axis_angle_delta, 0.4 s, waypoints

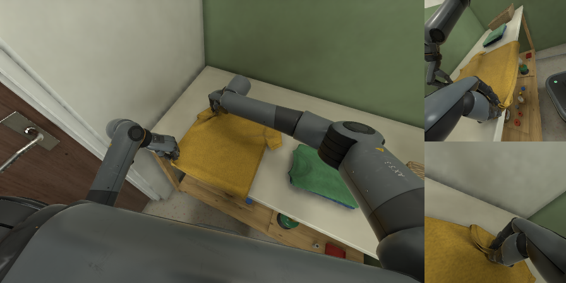R 649 104 828, 0 0 -100, 71 71 0, 0, tips 15 39 124, 24 51 125, 6 50 125, -13 48 121. L 384 241 805, 0 0 -100, -43 90 0, 0, tips 17 -43 124, 25 -60 124, 6 -55 127, -13 -51 121. Base. Head 11 57. Camera 118 14 1401, 53 11 -84, 20 -98 0

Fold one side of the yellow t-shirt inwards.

right position: -0.1 -0.3 0.8; rotation: -0.55 0.84 0.04 0.2; thumb: 0.5 3.2 -1.5; index: -0.2 -2.0 -0.9; middle: 0.0 -1.0 -0.5; ring: -0.1 0.0 0.0
left position: 0.0 0.0 0.0; rotation: -0.14 -0.95 0.29 0.4; thumb: 0.4 -2.9 -1.4; index: -0.1 1.3 -0.5; middle: 0.0 1.4 -0.7; ring: 0.0 -0.1 0.0
base: 0.0 0.0 0.0
